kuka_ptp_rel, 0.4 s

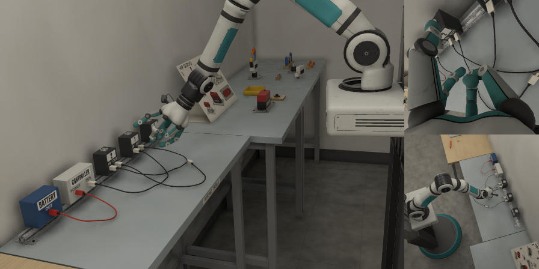R joints 5 41 108 113 18 69, 714 22 119, 61 24 -76, -79 11 -60, 73, tips 0 -91 146, -14 4 123, 12 17 147, 12 -17 92, -20 -7 146. Torso joints 753. Base. Camera 179 1300 610, 27 -91 -33, -96 -26 -7

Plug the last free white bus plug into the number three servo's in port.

PTP_REL {A1 -5.00, A2 -2.67, A3 1.78, A4 0.15, A5 -17.05, A6 10.83}
GRIP(72.2)
